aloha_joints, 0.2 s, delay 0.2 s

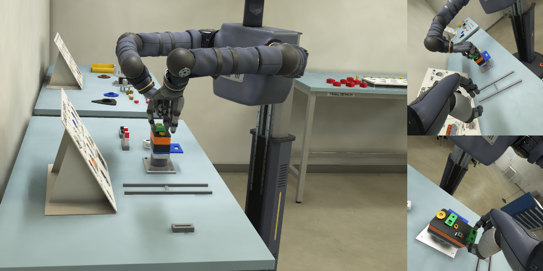R joints 88 12 -95 77 126 -85 -92, 445 33 1010, 0 0 -100, -89 45 0, 17, tips 15 24 124, 15 68 125, 6 45 63, -10 43 56, -22 42 51. L joints 101 42 -105 56 138 -93 -97, 582 291 1088, 0 0 -100, 34 94 0, 26, tips 14 -26 124, 24 -67 125, 6 -67 125, -10 -40 66, -22 -39 60. Torso joints 747. Base. Camera 1465 1550 1490, -60 -76 -27, -79 60 8
[1.756, 0.736, -1.833, 0.977, 2.402, -1.618, -1.698, 0.27, 0.014, -0.026, 0.124, 0.024, -0.067, 0.125, 0.006, -0.067, 0.125, -0.010, -0.040, 0.066, -0.022, -0.039, 0.060, 1.539, 0.201, -1.655, 1.339, 2.205, -1.476, -1.602, 0.18, 0.015, 0.024, 0.124, 0.015, 0.068, 0.125, 0.006, 0.045, 0.063, -0.010, 0.043, 0.056, -0.022, 0.042, 0.051, 0.747, 0.000, 0.000, 0.000]

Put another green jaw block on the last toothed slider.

[1.738, 0.738, -1.822, 0.979, 2.391, -1.610, -1.702, 0.27, 0.014, -0.026, 0.124, 0.024, -0.067, 0.125, 0.006, -0.067, 0.125, -0.010, -0.040, 0.066, -0.021, -0.039, 0.060, 1.476, 0.296, -1.617, 1.392, 2.234, -1.464, -1.691, 0.02, 0.016, 0.035, 0.121, 0.017, 0.056, 0.122, 0.007, 0.045, 0.062, -0.010, 0.043, 0.056, -0.022, 0.042, 0.051, 0.755, 0.000, 0.000, 0.000]
